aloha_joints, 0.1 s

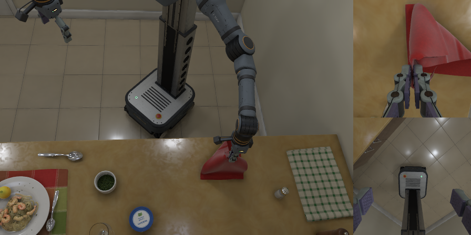R joints 106 -23 11 7 -115 25, 607 27 502, 0 0 -100, 0 -100 0, 106. L joints 16 68 50 62 -80 -83, 406 735 173, 12 12 -99, -72 -67 -17, 3. Torso joints 903. Camera 918 759 1295, -39 -24 -89, -66 75 8
[0.288, 1.190, 0.878, 1.077, -1.389, -1.453, 0.03, 1.851, -0.398, 0.189, 0.119, -2.015, 0.434, 1.00, 0.903]

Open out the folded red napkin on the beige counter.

[0.295, 1.180, 0.869, 1.048, -1.219, -1.453, 0.00, 1.850, -0.398, 0.191, 0.118, -2.015, 0.434, 1.00, 0.903]
